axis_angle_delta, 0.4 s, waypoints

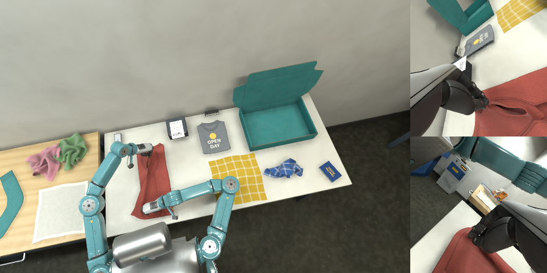R 394 50 51, 0 38 -93, 2 93 38, 0, tips 12 46 122, 24 49 125, 2 51 126. L 697 -2 102, -1 4 -100, -40 92 4, 0, tips 12 -44 124, 21 -44 123, 1 -52 127. Base. Camera 153 -278 1344, 43 -4 -90, -21 -98 -5

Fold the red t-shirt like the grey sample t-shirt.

right position: 0.1 -1.2 -1.2; rotation: 1.00 0.01 -0.02 3.2; thumb: 0.0 -0.1 0.1; index: 0.1 0.1 0.0; middle: 0.0 0.0 0.0
left position: 0.1 -3.0 -3.6; rotation: 0.25 0.31 -0.92 1.5; thumb: 0.7 -2.9 -1.5; index: -0.3 1.6 -0.9; middle: 0.3 1.3 -0.7
base: 0.0 0.0 0.0
